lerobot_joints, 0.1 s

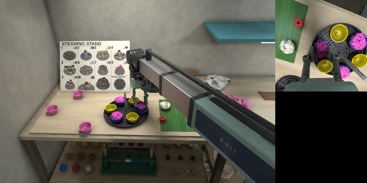R joints 41 88 150 157 2 -105 7, 587 -451 876, -20 22 -96, 74 67 0, 41. Torso joints 630. Base. Camera 272 268 1456, 35 -76 -55, -91 -40 -3
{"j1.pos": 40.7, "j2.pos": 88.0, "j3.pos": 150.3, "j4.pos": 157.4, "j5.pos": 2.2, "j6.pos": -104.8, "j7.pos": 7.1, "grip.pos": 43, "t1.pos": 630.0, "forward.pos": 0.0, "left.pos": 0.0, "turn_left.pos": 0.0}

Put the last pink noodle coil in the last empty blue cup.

{"j1.pos": 40.8, "j2.pos": 87.6, "j3.pos": 150.1, "j4.pos": 157.2, "j5.pos": 2.1, "j6.pos": -104.4, "j7.pos": 7.0, "grip.pos": 39, "t1.pos": 630.0, "forward.pos": 0.0, "left.pos": 0.1, "turn_left.pos": 0.0}
